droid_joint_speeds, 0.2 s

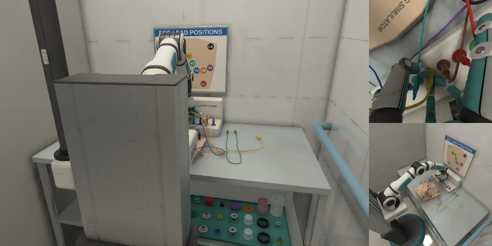R joints -5 62 60 0 58 5, 751 63 67, 0 0 -100, 100 0 0, 14, tips 0 -14 131, 113 -37 128, 9 14 135, -8 12 132, -112 -37 129. Torso joints 753. Base. Camera -580 -251 570, 91 23 -35, 23 -97 -3

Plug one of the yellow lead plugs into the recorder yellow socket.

[0.01, 0.00, -0.01, 0.00, 0.01, -0.01, 0.86, 0.000, -0.007, 0.001, 0.000, 0.000, 0.000, 0.000, 0.000, 0.000, -0.005, 0.004, 0.000, 0.000, 0.000, 0.000, 0.000, 0.000, 0.000, 0.00]
